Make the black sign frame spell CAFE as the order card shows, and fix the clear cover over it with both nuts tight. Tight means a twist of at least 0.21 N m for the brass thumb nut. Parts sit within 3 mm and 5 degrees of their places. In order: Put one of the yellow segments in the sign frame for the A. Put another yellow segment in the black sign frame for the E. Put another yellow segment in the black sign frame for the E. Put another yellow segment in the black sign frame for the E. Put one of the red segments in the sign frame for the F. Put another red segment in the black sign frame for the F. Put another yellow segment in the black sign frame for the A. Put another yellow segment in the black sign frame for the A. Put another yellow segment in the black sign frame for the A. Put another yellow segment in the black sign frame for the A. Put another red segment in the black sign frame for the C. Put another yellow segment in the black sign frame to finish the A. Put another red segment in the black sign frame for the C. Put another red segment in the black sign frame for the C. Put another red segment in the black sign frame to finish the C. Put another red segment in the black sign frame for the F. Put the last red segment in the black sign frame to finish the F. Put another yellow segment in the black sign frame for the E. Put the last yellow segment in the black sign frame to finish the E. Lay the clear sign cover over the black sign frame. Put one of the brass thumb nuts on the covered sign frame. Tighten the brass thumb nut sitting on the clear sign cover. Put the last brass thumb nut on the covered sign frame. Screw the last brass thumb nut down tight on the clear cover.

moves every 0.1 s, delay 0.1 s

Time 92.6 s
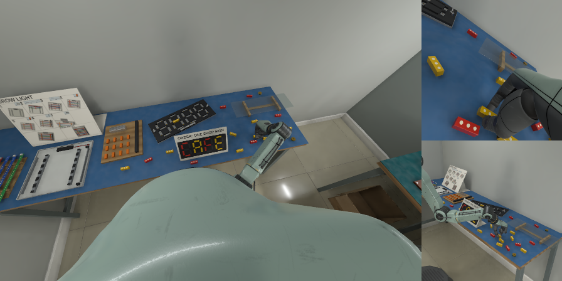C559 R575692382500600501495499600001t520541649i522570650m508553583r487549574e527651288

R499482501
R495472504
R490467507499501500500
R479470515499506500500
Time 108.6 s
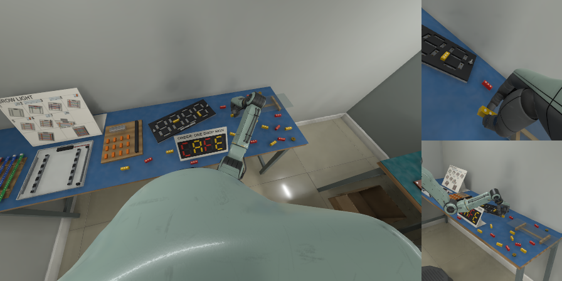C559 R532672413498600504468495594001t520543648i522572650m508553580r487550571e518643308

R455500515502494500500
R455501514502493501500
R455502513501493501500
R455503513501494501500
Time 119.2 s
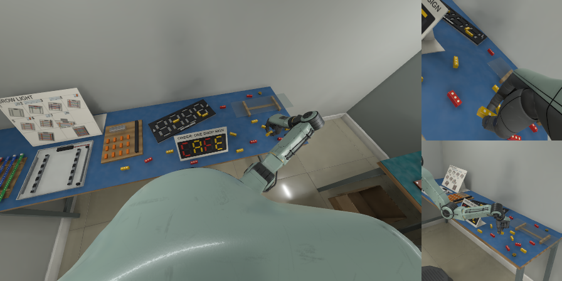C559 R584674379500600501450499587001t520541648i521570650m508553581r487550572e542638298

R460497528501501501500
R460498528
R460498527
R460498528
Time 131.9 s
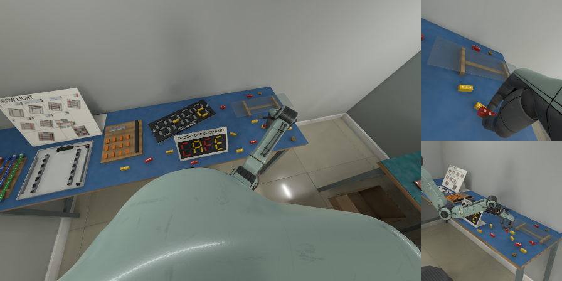C559 R585673391501600501536499593001t519542649i522571650m508553581r487550571e530646296

R454498521500508500500
R454499520500508500500
R454498520500508500500t502505499m500500499
R454498521500509500500
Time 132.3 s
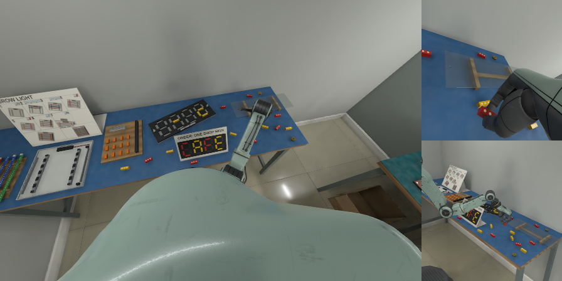C559 R564673400501600501548499588001t519542649i522571650m508553581r487550571e519648298

R454499521500509500500
R453499520501508500500
R452499517501508500500
R452499514500509499500
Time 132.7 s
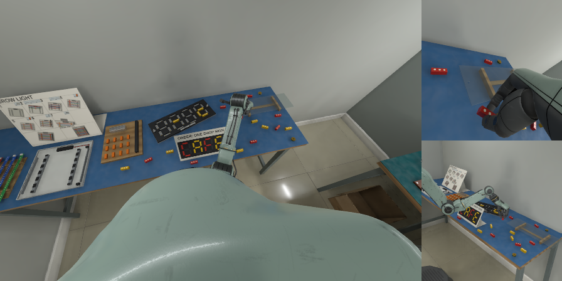C559 R543672409502600502560498580001t520542649i522571650m508553580r487550571e510648303

R452499511500509499500
R451501508500508500500
R451501505500508500500
R451501503500508500500
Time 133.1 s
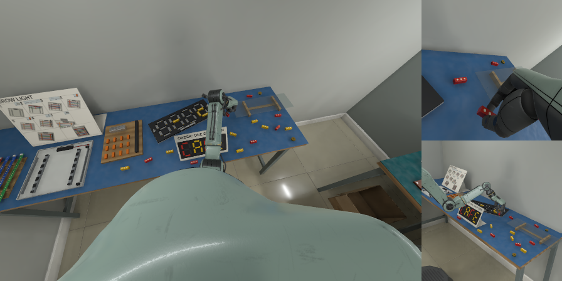C559 R519672414503600502572497570001t520542649i522571650m508553580r487550571e497646308

R451501502500509500500
R451501501500509500500
R451501501500508500500
R451501501500508500500
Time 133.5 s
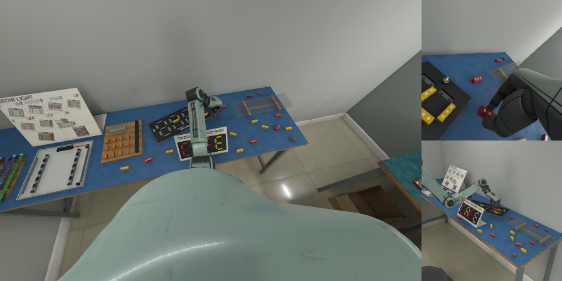C559 R500673414503600502579496561001t520542649i522571650m508553580r487550571e488644310

R451501502499508500500
R451501502499508500500
R451502502500506501500
R451504501500503501500
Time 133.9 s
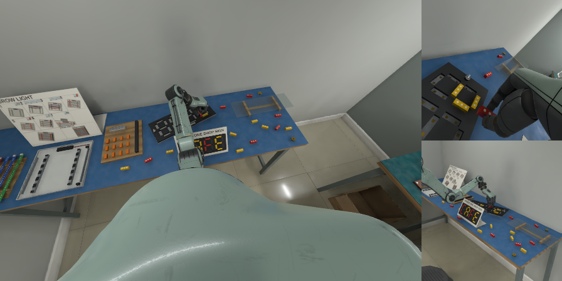C559 R475674415504600501587496549001t520542649i522571650m508553580r487550571e474637316

R456507500
R464513500
R474518500
R485521501
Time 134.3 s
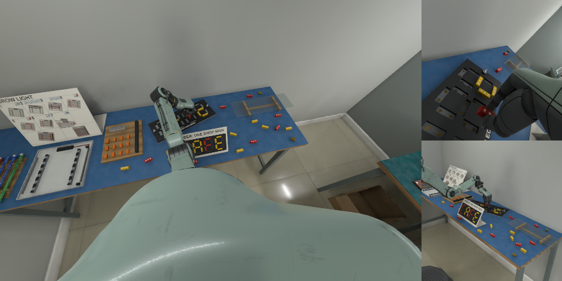C559 R458679415504600501587496549001t520542649i522571650m508553580r487550571e466633318

R494520500
R499516500
R500511500
R500507500
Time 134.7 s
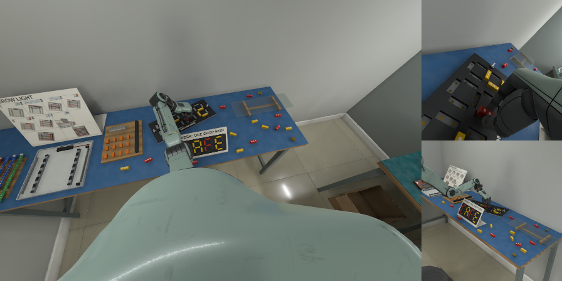C559 R456687416503600501587497549001t520542649i522571650m508553580r487550571e465633318

R500504499
hold
hold
hold
Rt500504499
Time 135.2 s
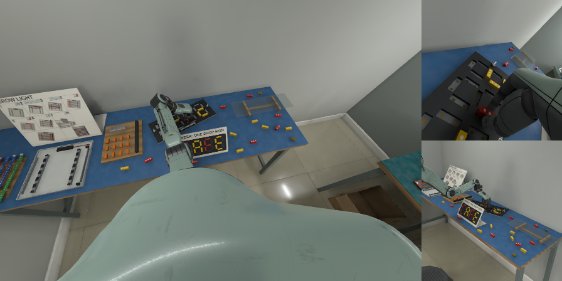C559 R456688415503600501587497549001t520542649i522571650m508553580r487550571e465633317

R501500500
R501501501500498500500
R501501501
R501501500500499500500
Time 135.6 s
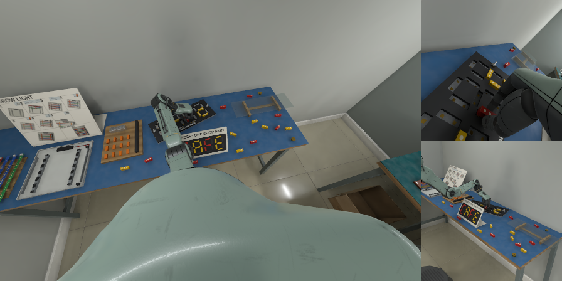C559 R457688416503600501586497550001t520542649i522571650m508553580r487550571e466633317

R500501500
R500502500
hold
R500502500
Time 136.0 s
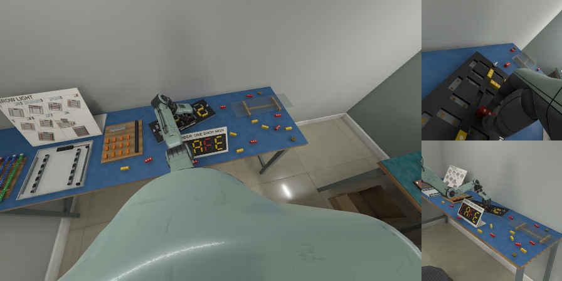C559 R457688416503600501586497551001t520542649i522570650m508553580r487550571e466634317

hold
R500500500
hold
hold
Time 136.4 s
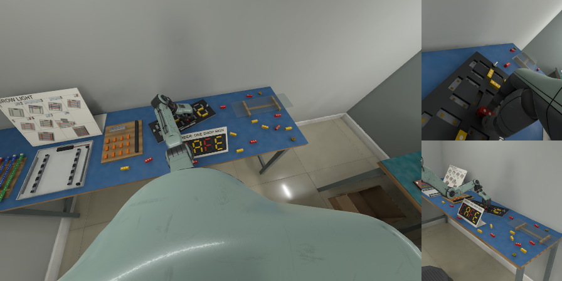C559 R457688416503600501586497551001t520541649i522570650m508553580r487550571e466634317

hold
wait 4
R499500500500501500500
hold
hold
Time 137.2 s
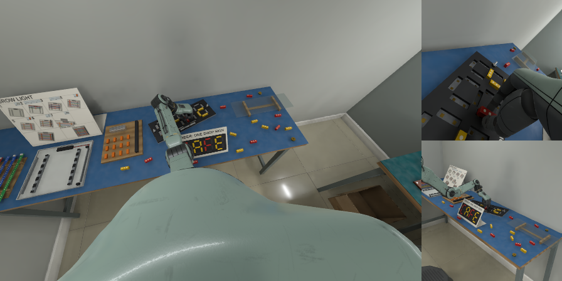C559 R457688416503600501587497550001t520541649i522570650m508553580r487550571e466633317

R500500500
R500501500
hold
R500501500
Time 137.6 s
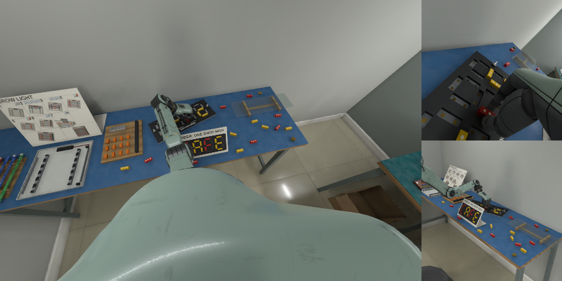C559 R457689416503600501587497550001t520541649i522570650m508553580r487550571e466633317

hold
hold
hold
hold
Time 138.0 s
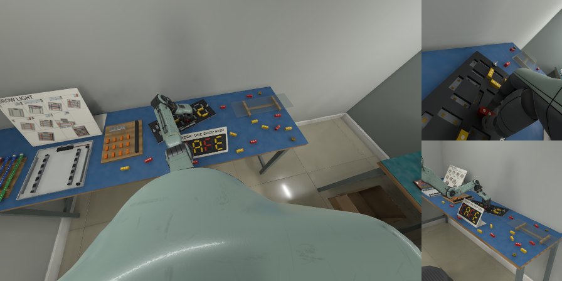C559 R457689416503600501587497550001t520541649i522570650m508553580r487550571e466633317

R500499499
hold
hold
hold
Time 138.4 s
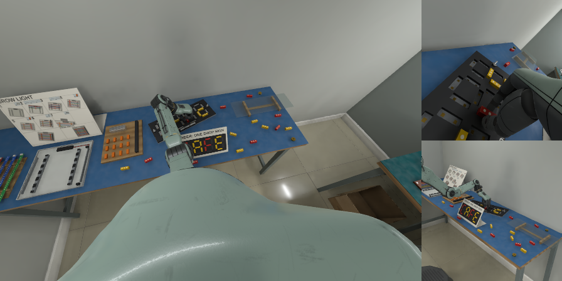C559 R457689415503600501587497550001t520541649i522570650m508553580r487550571e466633317

hold
R501501500
hold
hold
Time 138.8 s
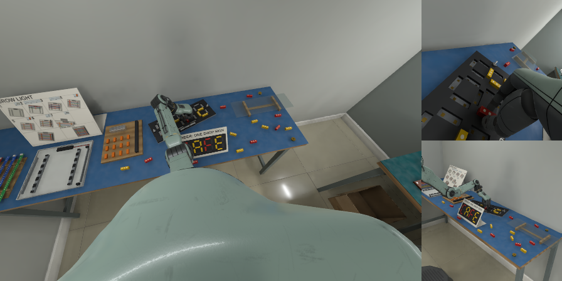C559 R457689415503600501587497550001t520541649i522570650m508553580r487550571e466633317

hold
R500501501
hold
hold
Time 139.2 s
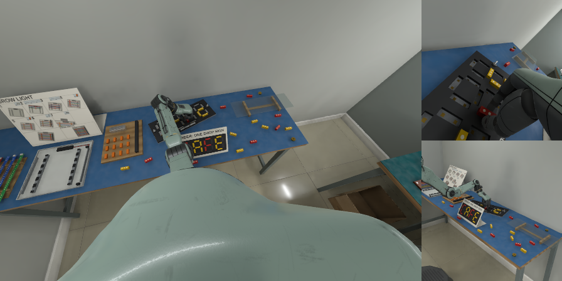C559 R457689416503600501587497550001t520541649i522570650m508553580r487550571e466633317

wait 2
Rt500502499i500498499
Rt500499500i500499500
Ri500501500
hold
Rt500499500i500501500
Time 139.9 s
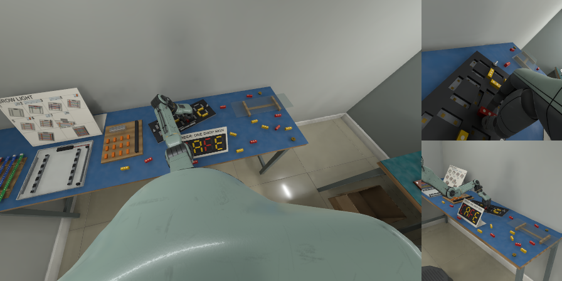C559 R457689416503600501587497550003t520540649i522571650m508553580r487550571e466633317

Rt500498500i500502500
Rt500494500i499505500m500500501
Rt500493500i499506500m500500503r500499504
Rt500493500m500501505r500499506
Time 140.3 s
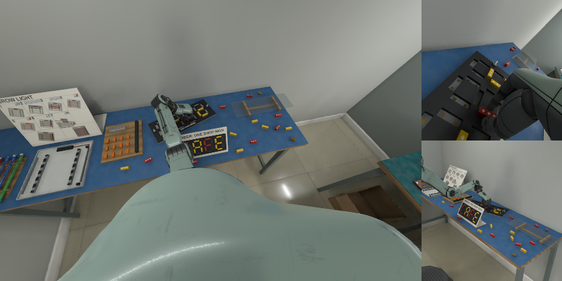C559 R457689416503600501587497550006t520539649i522574650m508553580r487550571e466633317

Rt500495500m500501505r500499506
Rm499501504r500500504
Rr500500503
Rm500500502
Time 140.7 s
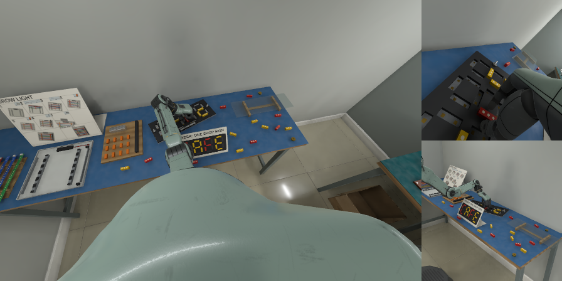C559 R457689416503600501587497550014t520532648i521578650m508554586r487549578e466633317

hold
Rt500500501m500500502
Rm500499502
hold
R500496500t499499500
R500488500t499499500
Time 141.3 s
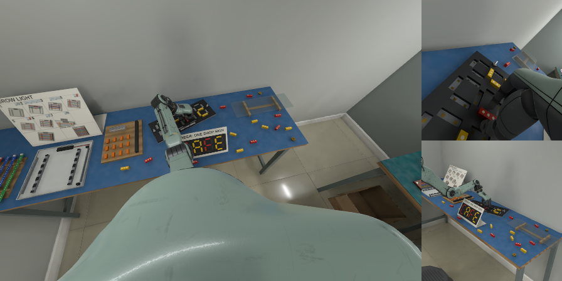C559 R457689416503600501587497550014t520533649i521578650m508553589r487549580e466633317

R504478500t500501500i500501500
R510471500
R522472499500498500500
R535479498500494500500
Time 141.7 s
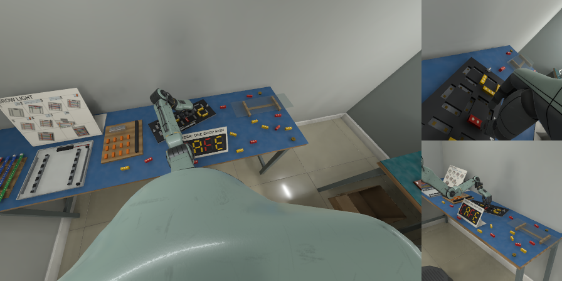C559 R462677416503600501586497551014t519533649i521579650m508553589r487549580e468635317

R545488498500489500500
R548494498500486500500
R549498497499484500500
R548499497499484500500
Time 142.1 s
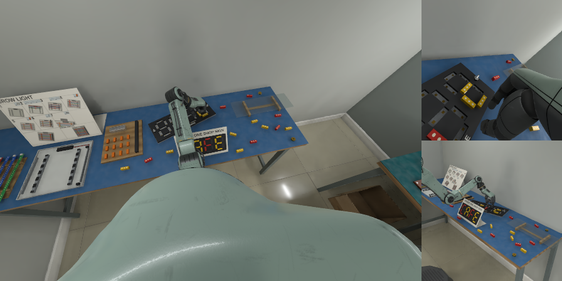C559 R482673414502600501573497568013t519533649i521579650m508553589r487549580e481643310

R548499498500484500500
R548499497500484500500
R549499497500484500500
R548498497500483500500
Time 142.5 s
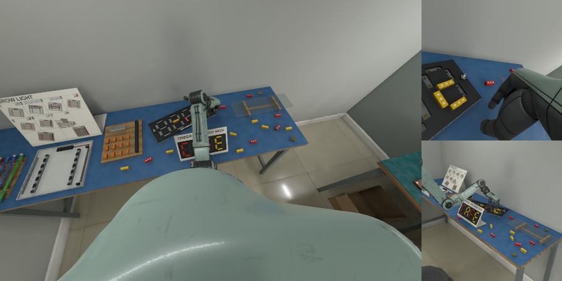C559 R501673413502600501557498582013t519533649i521579650m508553589r487549580e490647306

R548498497500483500500
R548499495500484500500
R547500490500484500500
R545501484500484500500
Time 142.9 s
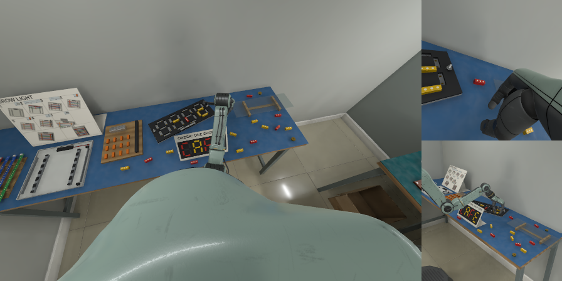C559 R523672411502600501533498594013t519533649i521579650m508553589r487549580e502649303

R543502479500484501500
R540503474500484501500
R537504469500484500500
R534504466499483500500
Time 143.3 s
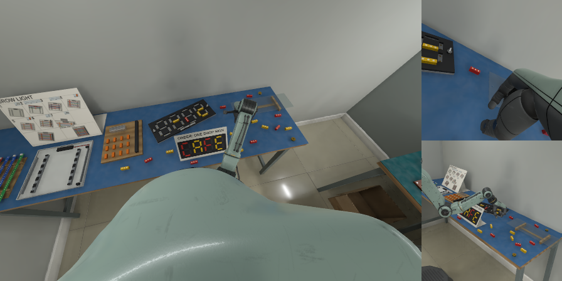C559 R543674399501600502505498600013t519533649i521579650m508553589r487549580e514651295

R533504465499485500500
R532505465499487500500
R532508465499491501500
R531510467
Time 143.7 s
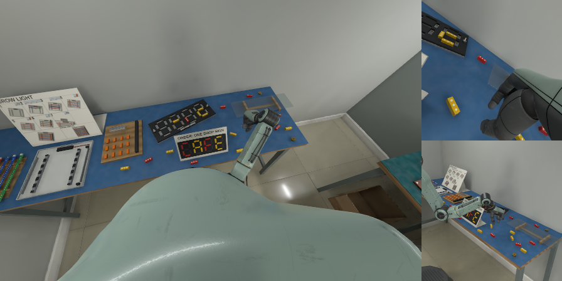C559 R556675385500600502486498599013t519533649i521579650m508553589r487549580e520652290

R527514471
R521519477
R514523485
R508523493
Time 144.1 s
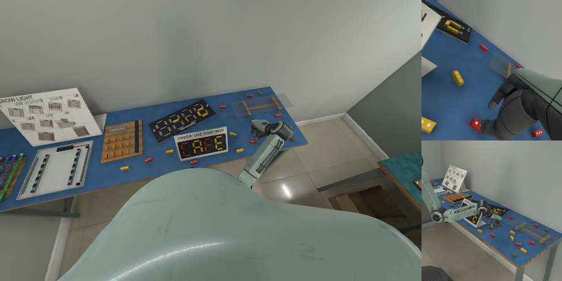C559 R567683373499600501485499599013t519533649i521579650m508553589r487549580e523654283

R503520497
R500515499500500499500
R499510499
R499506500
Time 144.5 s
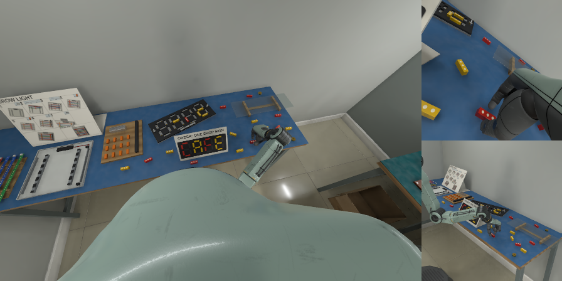C559 R568691372500600501485499599013t519533649i521579650m508553589r487549580e522655281

R500504500
hold
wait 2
Rt500505500i500495500
Rt500506500i500494500
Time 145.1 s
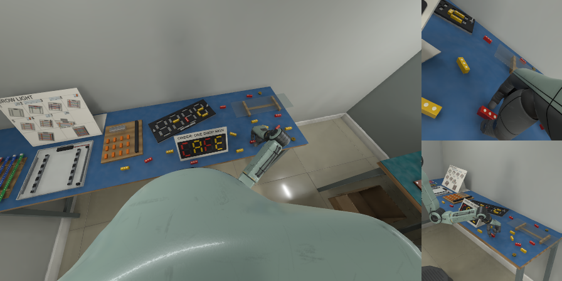C559 R568692372500600501485499599013t519533649i521579650m508553589r487549580e521655280

Rt500506500i500494500
Rt500506500i501494500
Rt500506500i501494500
Rt500506500
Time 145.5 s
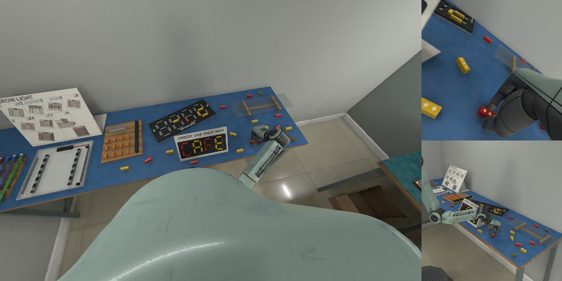C559 R568692372500600501485499599003t520540649i521572651m508553589r487549580e521655280

Rt500504498i500495498m500500499r500500499
Rt501506497i501493497m500500496r500500497
Rr500500496
Ri501495498m500500496
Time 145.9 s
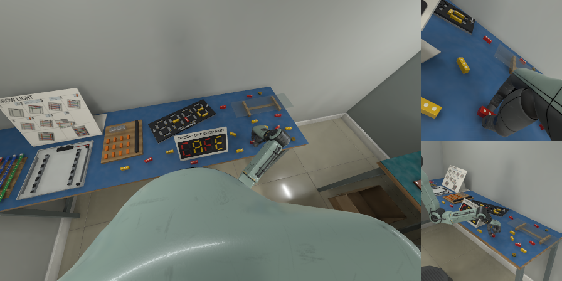C559 R568692372500600501485499599001t519541649i521570650m508553588r487549578e521655280

Rm500500496r500500497
R500495500m500500496r500500497
R500487500
R498477502m500500498r500501498
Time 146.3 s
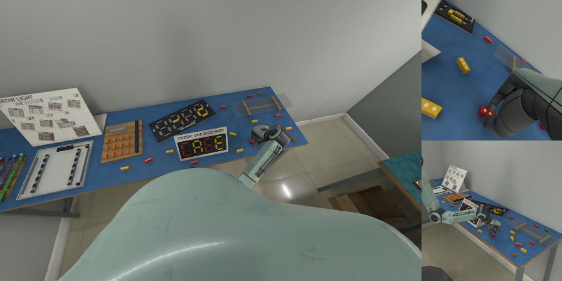C559 R568691372500600501485499599001t520542648i522571650m508553582r487549574e522655281

R495469506
R488468513500501500500
R479473523499504500500
R473481531499508500500
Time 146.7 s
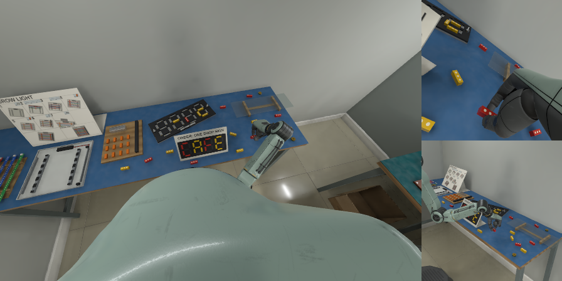C559 R564678376501600501487499599001t520542648i522571650m508553581r487550572e522653286

R469489535500511500500
R467495537501514500500
R467497537501515500500
R467498536501514500500
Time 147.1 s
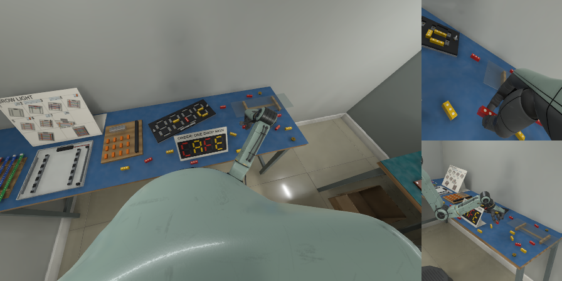C559 R550673392500600501506499600001t520542648i522571650m508553581r487550572e516651293

R468498536501514500500
R466498535501515500500
R463498531501515499500
R460499526501514499500
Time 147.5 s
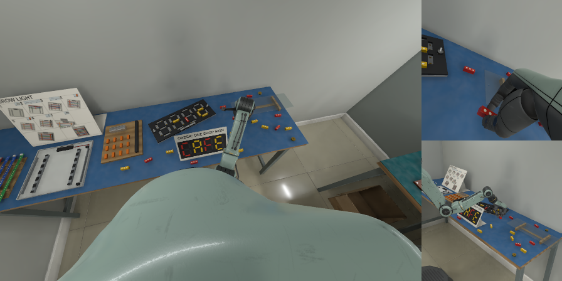C559 R535672408500600501528499596001t520542648i522571650m508553581r487550572e508648302

R456500521501514499500
R454500516501515499500
R453500512500515500500
R452502509500514500500
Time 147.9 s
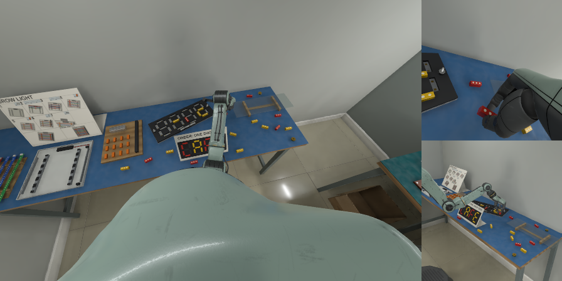C559 R518672416502600501546498589001t520542648i522571650m508553581r487550572e500647306

R451501509501514500500
R451501508500514500500
R452501509500514500500
R453501509500514500500
